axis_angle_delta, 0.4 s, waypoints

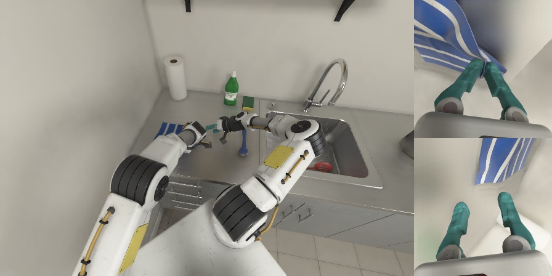R 480 -409 966, 65 41 -63, 21 70 68, 40. L 439 -222 994, 40 13 -91, -59 79 -15, 2. Camera 4 -47 1657, 51 -35 -79, -57 -82 0

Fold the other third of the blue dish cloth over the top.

right position: 0.2 0.2 0.4; rotation: -0.81 -0.11 0.58 18.5
left position: 0.0 0.0 0.0; gripper: 0.2
